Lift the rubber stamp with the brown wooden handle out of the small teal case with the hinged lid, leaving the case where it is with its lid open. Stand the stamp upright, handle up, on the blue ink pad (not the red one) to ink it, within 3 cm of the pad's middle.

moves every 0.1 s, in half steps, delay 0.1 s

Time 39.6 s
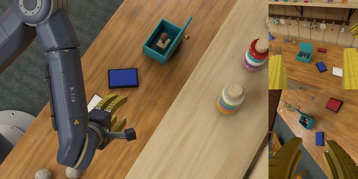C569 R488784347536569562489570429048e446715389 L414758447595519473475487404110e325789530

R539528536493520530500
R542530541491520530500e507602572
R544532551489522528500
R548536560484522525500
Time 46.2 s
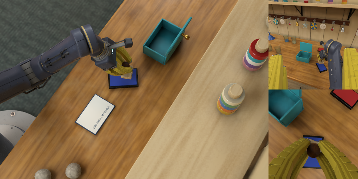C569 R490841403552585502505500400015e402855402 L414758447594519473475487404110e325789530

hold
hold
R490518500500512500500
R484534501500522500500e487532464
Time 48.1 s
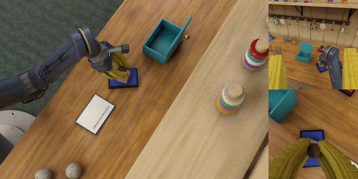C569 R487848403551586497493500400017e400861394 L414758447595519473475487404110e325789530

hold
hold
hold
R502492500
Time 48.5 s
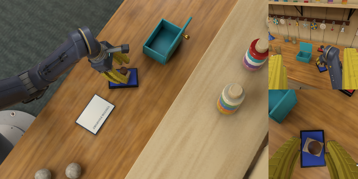C569 R487848403551586497493500400053e400861394 L414758447595519473475487404110e325789530

R502472500
R506448501e513462548
R513430502e525446558
R522424498e535438557
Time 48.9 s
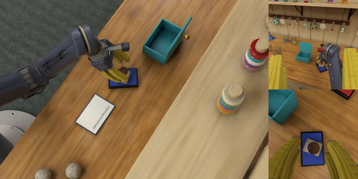C569 R488841403551586497493500400053e403854403 L414758447595519473475487404110e325789530

R526426499e531430559
R526434499e528434554
R522446500e524444540
R518460499
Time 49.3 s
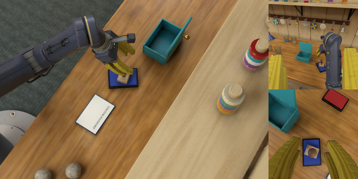C569 R493826403551586497493501400053e409840414 L414758447595519473475487404110e325789530

R510478498
hold
hold
hold
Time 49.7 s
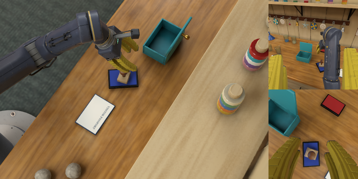C569 R495822403551586497493500400053e410837415 L414758447595519473475487404110e325789530

hold
hold
hold
hold
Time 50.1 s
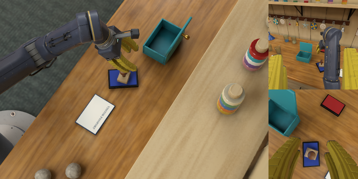C569 R495822403551586497493500400053e410838415 L414758447595519473475487404110e325789530

hold
hold
hold
hold
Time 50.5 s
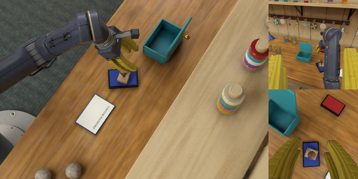C569 R495822403551586497493500400053e410838415 L414758447595519473475487404110e325789530

done
